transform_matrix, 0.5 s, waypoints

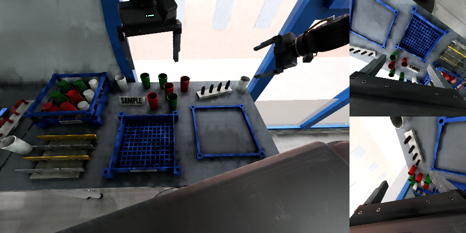R 506 -508 1129, 60 34 -72, -80 24 -55, 110. L 452 -67 1249, 0 0 -100, 0 100 0, 110. Base. Head -17 54. Camera 120 -22 1450, 56 -17 -81, -29 -96 0
right matrix: 0.011 -0.799 0.602 0.506 -0.910 0.242 0.338 -0.508 -0.415 -0.551 -0.724 1.129; gripper: 0.110
left matrix: -1.000 0.000 0.000 0.452 0.000 1.000 0.001 -0.067 0.000 0.001 -1.000 1.249; gripper: 0.110
base: 0.000 0.000 0.000
head: -0.299 0.949

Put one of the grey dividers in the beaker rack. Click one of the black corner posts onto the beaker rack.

right matrix: 0.453 -0.635 0.626 0.571 -0.891 -0.346 0.294 -0.430 0.031 -0.691 -0.722 1.158
base: 0.000 0.000 -0.001
